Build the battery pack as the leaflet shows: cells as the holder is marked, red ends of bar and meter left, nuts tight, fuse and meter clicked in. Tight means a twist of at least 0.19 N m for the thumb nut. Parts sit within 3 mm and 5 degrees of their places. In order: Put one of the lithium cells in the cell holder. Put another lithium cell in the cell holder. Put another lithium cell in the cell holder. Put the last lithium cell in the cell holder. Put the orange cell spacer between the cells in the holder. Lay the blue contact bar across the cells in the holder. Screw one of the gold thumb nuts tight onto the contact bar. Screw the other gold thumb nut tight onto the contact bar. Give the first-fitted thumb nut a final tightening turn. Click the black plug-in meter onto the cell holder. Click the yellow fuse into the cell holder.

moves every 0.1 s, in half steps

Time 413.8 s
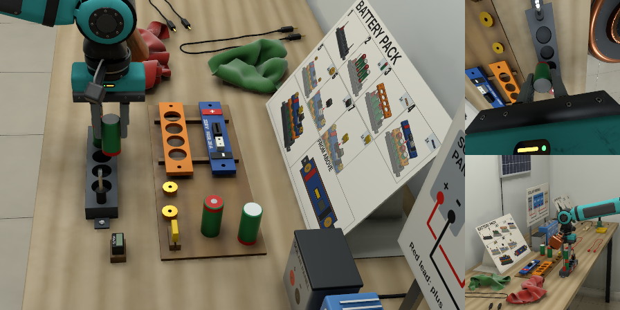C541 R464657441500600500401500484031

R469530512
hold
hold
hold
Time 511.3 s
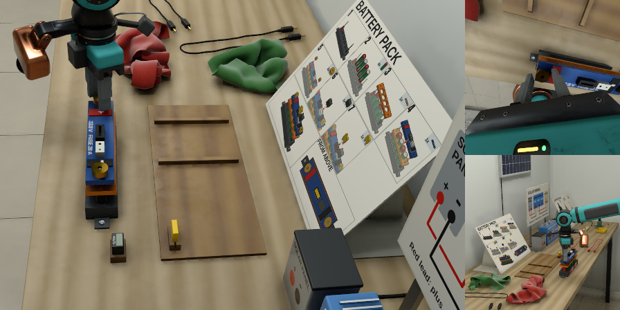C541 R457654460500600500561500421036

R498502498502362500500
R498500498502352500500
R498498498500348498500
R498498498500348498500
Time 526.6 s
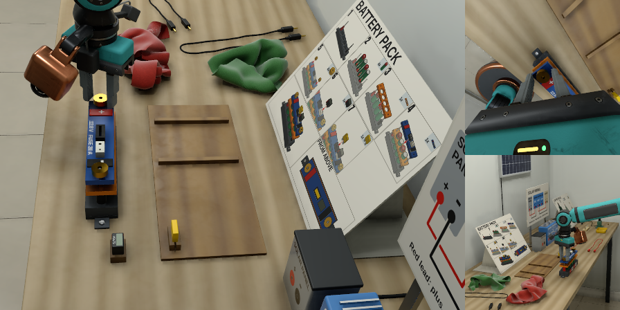C541 R457654461499600500595501468036

R498498500500346500500
R498498498500346498500
R498498498502346498500
R498498498502346498500
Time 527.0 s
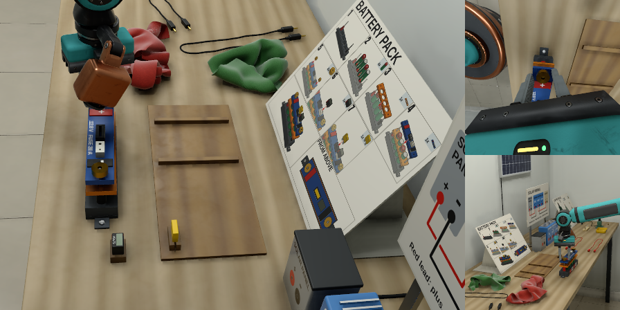C541 R457654461499600500588501547036

R498498498502346500500
R498498498500346500500
R498498498500346500500
R500498500502346498500
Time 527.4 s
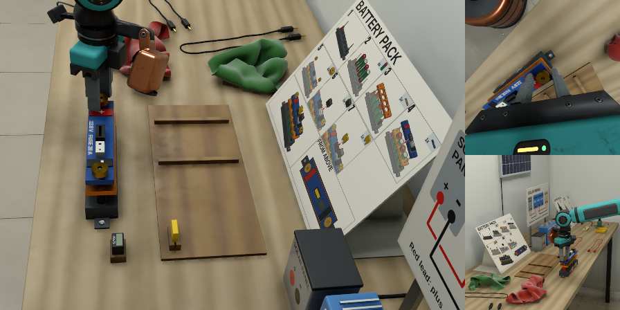C541 R457654460499600500518500598036

R500498500502348500500
R498498500502348500500
R498498498502348500500
R498498498502346500500
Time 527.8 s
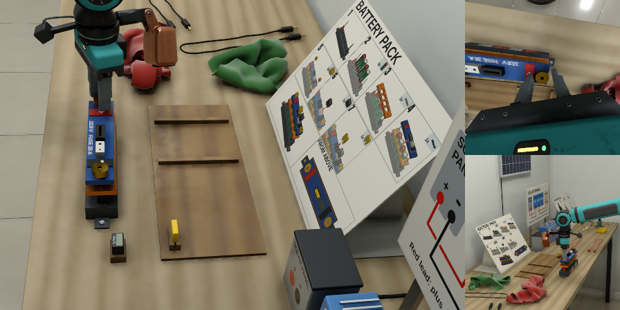C541 R457654461499600500450500587036

R498496498502346500500
R498496498502346500500
R498498498502346500500
R500498500502346500500
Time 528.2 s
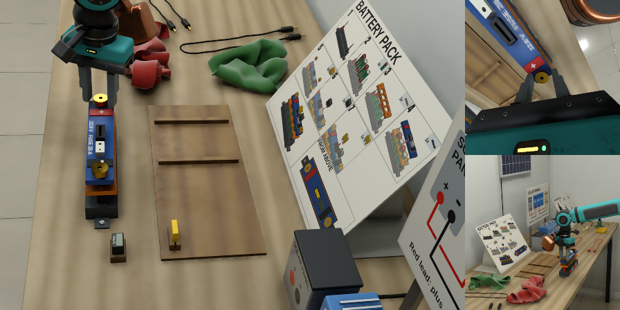C541 R457654460499600500401499514036

R500498500502346500500
R500498500500346500500
R500498500500346500500
R498498500500346500500
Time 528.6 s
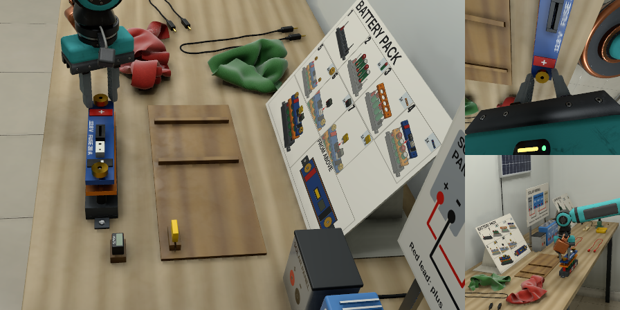C541 R458654460500600500422500438036

R498498500500348500500
R498498498500376500500
R498498498500418500464
hold
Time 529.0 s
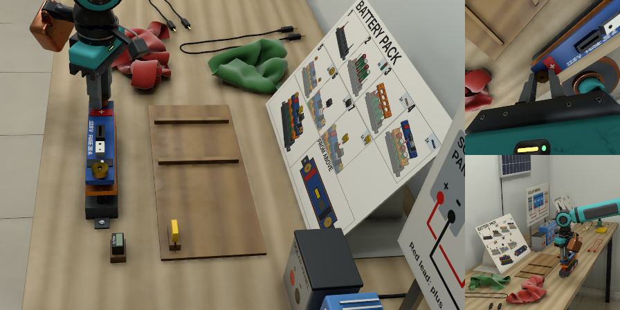C541 R457654461500600500472500404024

hold
hold
hold
R498498500500528500500
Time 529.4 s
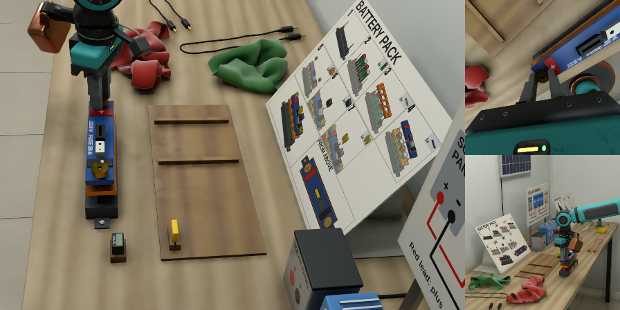C541 R457654461500600500476500403023

R498498500500572500500
R498498500500612500500
R498498500500638500500
R498498498500648500500
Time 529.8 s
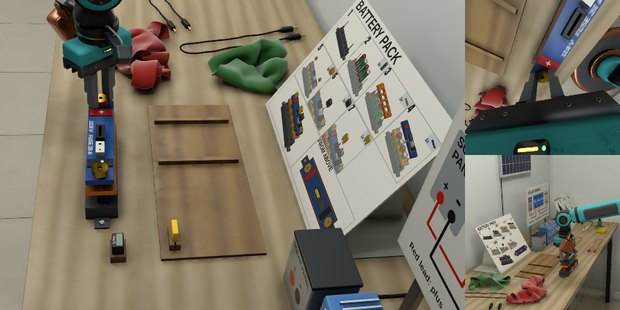C541 R458654461500600500429500430023

R498498498500652500500
R496498499500652500500
R496498499500654500500
R496498499500654500500
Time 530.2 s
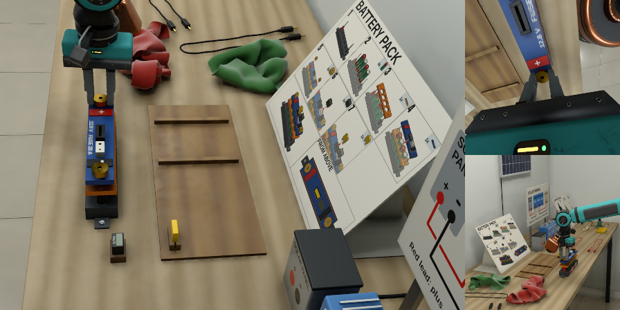C541 R458654461500600500400500502023

R496498499500654500500
R496498499500654500500
R496498499500654500500
R496498499500654502500
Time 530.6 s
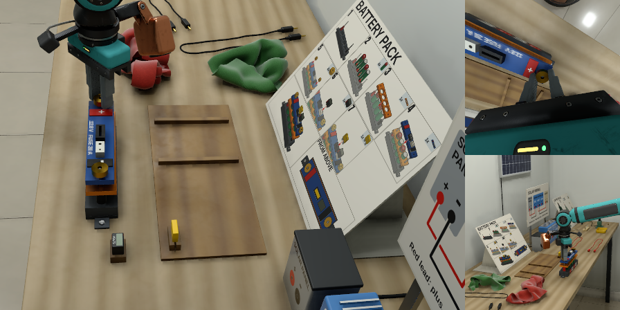C541 R458654461500600500432500574023

R496498499500654502500
R496498499500654502500
R494498499500654502500
R494498499500652502500
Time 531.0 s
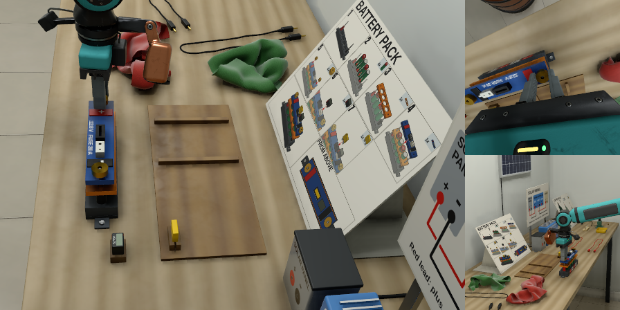C541 R458654460500600500506500600023

R494498499500652502500
R494498499500654502500
R494498501500654502500
R494498501500654502500
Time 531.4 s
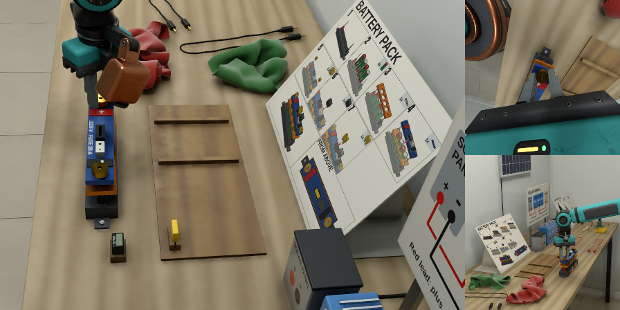C541 R458654460500600500576500565023

R496498500500654502500
R496498500500654502500
R496498500500654502500
R496498500500654502500
